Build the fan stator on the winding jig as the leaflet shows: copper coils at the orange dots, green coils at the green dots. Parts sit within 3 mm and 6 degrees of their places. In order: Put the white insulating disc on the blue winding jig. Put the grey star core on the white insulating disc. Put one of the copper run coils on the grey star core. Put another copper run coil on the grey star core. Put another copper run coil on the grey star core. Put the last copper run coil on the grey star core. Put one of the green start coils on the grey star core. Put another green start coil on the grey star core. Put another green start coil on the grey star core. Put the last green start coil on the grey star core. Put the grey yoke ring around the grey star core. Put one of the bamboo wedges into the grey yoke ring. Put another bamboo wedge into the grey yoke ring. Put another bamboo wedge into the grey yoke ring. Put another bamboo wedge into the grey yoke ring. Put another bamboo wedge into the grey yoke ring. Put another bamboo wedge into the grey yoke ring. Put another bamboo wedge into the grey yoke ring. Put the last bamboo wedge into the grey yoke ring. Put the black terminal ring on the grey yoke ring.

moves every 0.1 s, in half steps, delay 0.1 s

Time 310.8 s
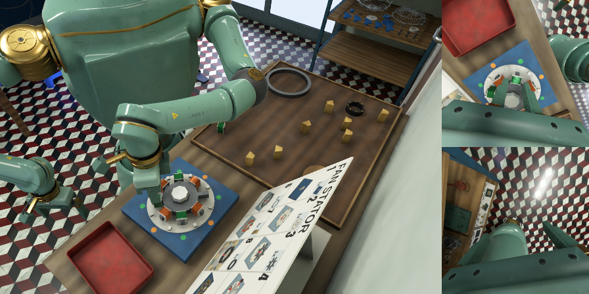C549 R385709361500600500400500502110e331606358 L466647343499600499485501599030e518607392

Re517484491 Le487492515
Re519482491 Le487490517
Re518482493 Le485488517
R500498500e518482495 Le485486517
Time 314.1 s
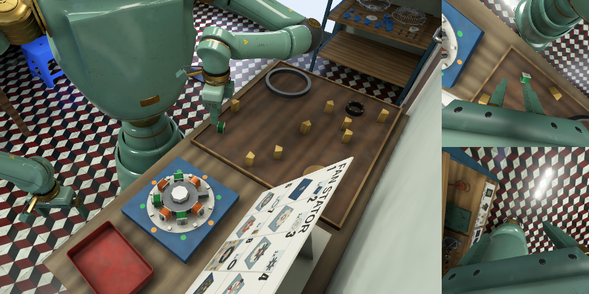C549 R385709361500600500400500502110e339598355 L502644405500600500521500598036e562602443

L513528523500504498500
L505532512
L504532506
L502526502
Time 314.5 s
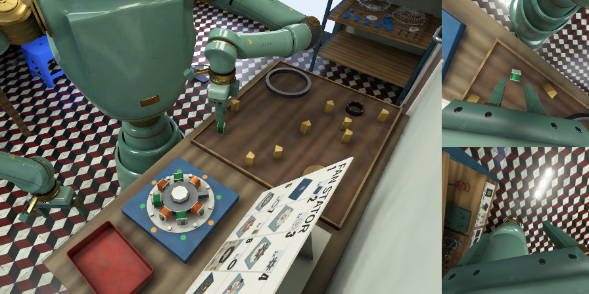C549 R385709361500600500400500502110e339598355 L505650411500600501525499597038e563606452

L500518502
L500508500
hold
hold
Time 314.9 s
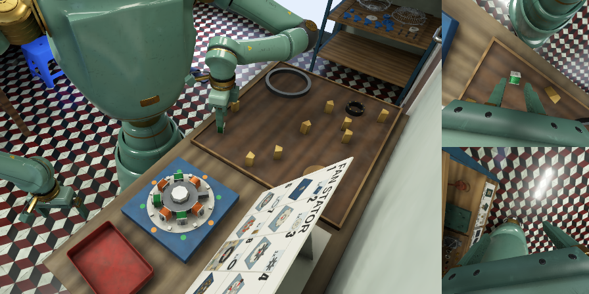C549 R385709361500600500400500502110e339598355 L505653411500600501525499597038e562608453

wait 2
L498508500
L496516498
L498522498
L498522500
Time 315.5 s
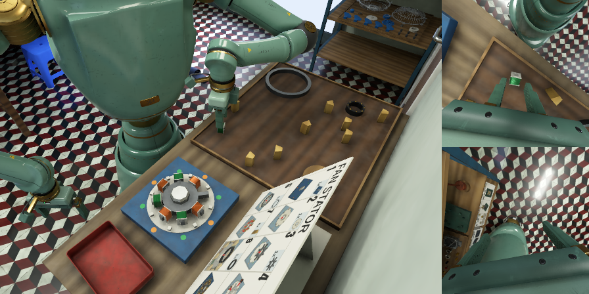C549 R385709361500600500400500502110e339598355 L505655411500600501524499597038e561610453

L500522500
L500520500
L498516502500498502500
L498514502
